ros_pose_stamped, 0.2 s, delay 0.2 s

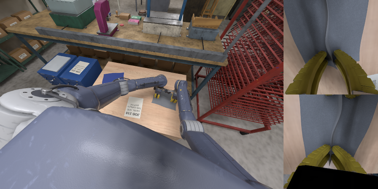R 622 -28 637, 0 0 -100, 99 11 0, 1. L 609 129 627, 0 0 -100, -99 -11 0, 19. Camera 81 32 1470, 47 25 -85, 46 -89 0
right_pose: {position: {x: 0.6224, y: -0.0276, z: 0.6371}, orientation: {x: 0.668, y: 0.744, z: 0.000, w: 0.001}}
right_gripper: {position: 0.0011}
left_pose: {position: {x: 0.6088, y: 0.1285, z: 0.6270}, orientation: {x: 0.745, y: -0.667, z: -0.002, w: 0.001}}
left_gripper: {position: 0.0191}

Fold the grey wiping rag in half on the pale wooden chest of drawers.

right_pose: {position: {x: 0.6220, y: -0.0246, z: 0.6371}, orientation: {x: 0.668, y: 0.744, z: 0.000, w: 0.002}}
right_gripper: {position: 0.0009}
left_pose: {position: {x: 0.6091, y: 0.1318, z: 0.6305}, orientation: {x: 0.745, y: -0.667, z: -0.002, w: 0.001}}
left_gripper: {position: 0.0000}
